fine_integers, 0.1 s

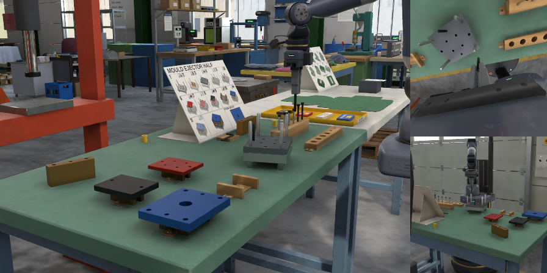R 404 226 1065, 0 0 -100, 6 -100 0, 7. Base. Camera -66 1542 1252, 50 -83 -23, -86 -51 -1
40445,22605,106503,31366,918,-64,653,0,0,0

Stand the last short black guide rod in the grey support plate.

40677,27259,104441,31359,1029,-29,0,-1,-9,-1
